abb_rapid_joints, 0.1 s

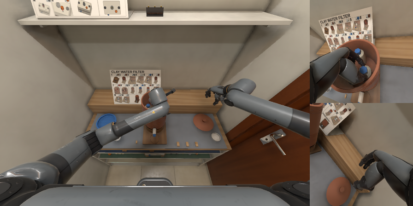R joints 24 84 -43 110 56 -40 28, 585 -375 367, 5 -10 -99, 96 27 2, 52, tips 17 12 124, 27 81 125, 6 81 124, -13 41 66. L joints 37 18 -55 98 11 -91 104, 562 -35 330, 2 -33 -94, -83 -53 16, 14, tips 17 -25 124, 25 -66 125, 6 -44 75, -13 -40 66. Torso joints 925. Base. Head 0 50. Camera 127 -1 876, 64 0 -77, 0 -100 0
T_ROB_R: MoveAbsJ [24.4,84.0,-42.8,110.1,55.6,-39.6,27.9], vmax, fine, tool0;
T_ROB_R: g_MoveTo 52.0;
T_ROB_R: Set_thumb [16.7,12.5,123.7];
T_ROB_R: Set_index [26.6,80.5,124.6];
T_ROB_R: Set_middle [5.6,81.4,124.2];
T_ROB_R: Set_ring [-13.2,40.7,66.3];
T_ROB_L: MoveAbsJ [36.6,17.8,-55.1,98.4,10.7,-91.0,103.9], vmax, fine, tool0;
T_ROB_L: g_MoveTo 13.7;
T_ROB_L: Set_thumb [16.5,-24.6,123.9];
T_ROB_L: Set_index [25.2,-65.8,124.9];
T_ROB_L: Set_middle [5.6,-43.8,75.1];
T_ROB_L: Set_ring [-13.1,-40.4,66.2];
Set_torso [925.5];
Set_base [0.0,0.0,0.0];
Set_head [0.0,50.0];

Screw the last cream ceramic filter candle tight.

T_ROB_R: g_MoveTo 52.4;
T_ROB_R: Set_thumb [16.8,12.6,123.7];
T_ROB_R: Set_index [27.1,80.7,124.6];
T_ROB_R: Set_middle [5.6,81.5,124.2];
T_ROB_R: Set_ring [-13.4,40.7,66.0];
T_ROB_L: g_MoveTo 11.9;
T_ROB_L: Set_thumb [16.5,-24.0,123.8];
T_ROB_L: Set_index [24.2,-60.7,125.0];
T_ROB_L: Set_middle [5.6,-43.9,75.3];
T_ROB_L: Set_ring [-13.2,-40.4,66.3];
Set_head [0.2,50.0];
